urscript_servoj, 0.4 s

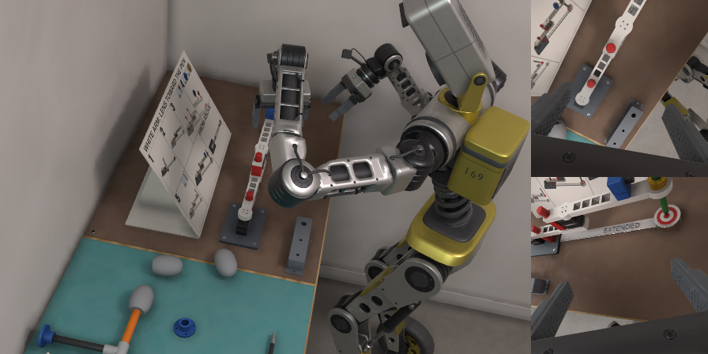R joints 25 21 -24 136 -132 96 -155, 383 -47 1009, 40 60 -69, 60 -74 -29, 108. L joints 101 63 -70 115 107 -104 9, 382 241 1135, 12 -14 -98, -74 -68 0, 100. Torso joints 427. Base. Camera -270 1448 2219, 35 -64 -68, -82 -56 10
servoj([0.4383, 0.3628, -0.4174, 2.3768, -2.3027, 1.6770, -2.7138]) # right
rq_move(5) # right
servoj([1.7588, 1.0913, -1.2215, 2.0052, 1.8601, -1.8125, 0.1625]) # left
rq_move(23) # left
set_torso([0.427])
set_base([0.000, 0.000, 0.0000])

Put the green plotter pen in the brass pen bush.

servoj([1.7826, 1.2129, -1.1838, 2.0368, 1.9077, -1.8898, 0.1486]) # left
rq_move(0) # left
set_base([0.000, 0.000, 0.0002])
